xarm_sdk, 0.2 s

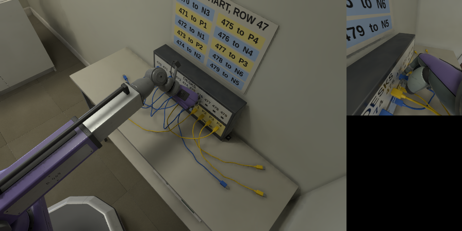R 837 110 164, 59 18 -79, 29 -96 -1, 0, tips 11 41 120, 15 65 123, 7 33 70, -8 29 64, -17 31 56. Base. Camera 419 -312 873, 33 46 -82, 85 -52 5
arm.set_servo_cartesian([836.9, 110.0, 163.8, -179.2, -37.9, 16.1])
arm.set_gripper_position(0)
arm.move_thumb(11.1, 40.9, 119.7)
arm.move_index(15.4, 64.6, 122.5)
arm.move_middle(6.7, 32.8, 70.2)
arm.move_ring(-7.6, 29.0, 64.2)
arm.move_little(-17.1, 30.8, 56.5)
base.move(0.0, 0.0, 0.0)

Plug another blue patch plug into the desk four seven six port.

arm.set_servo_cartesian([841.4, 113.1, 162.0, -179.2, -38.3, 16.8])
arm.move_thumb(19.1, 66.1, 105.9)
arm.move_index(21.4, 31.2, 109.5)
arm.move_middle(6.7, 32.8, 70.1)
arm.move_ring(-7.8, 29.3, 63.3)
arm.move_little(-16.6, 30.8, 57.1)
base.move(0.2, 0.0, 0.0)
